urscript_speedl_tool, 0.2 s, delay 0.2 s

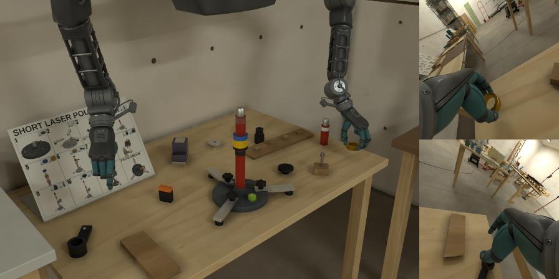R -273 592 1033, 0 100 0, 9 0 -100, 29, tips 15 16 124, 15 77 126, 6 43 74, -10 40 66. L 523 750 1529, 0 100 0, -71 0 71, 42, tips 15 -17 125, 24 -73 125, 6 -75 125, -10 -40 59. Base. Camera 805, -1 42 91, 100 2 0

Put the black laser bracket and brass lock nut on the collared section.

speedl(in_tool([0.000, 0.000, 0.000, 0.00, 0.00, 0.00]), a=5) # right
rq_move(178) # right
set_thumb([0.000, 0.000, 0.000]) # right
set_index([0.000, 0.000, 0.000]) # right
set_middle([0.000, 0.000, 0.000]) # right
set_ring([0.000, 0.000, 0.000]) # right
speedl(in_tool([0.055, -0.022, -0.120, 0.00, -0.01, 0.67]), a=5) # left
rq_move(183) # left
set_thumb([0.003, 0.000, -0.005]) # left
set_index([0.000, 0.000, 0.000]) # left
set_middle([0.000, 0.000, 0.000]) # left
set_ring([0.000, -0.005, -0.006]) # left
set_base([0.000, 0.000, 0.00])
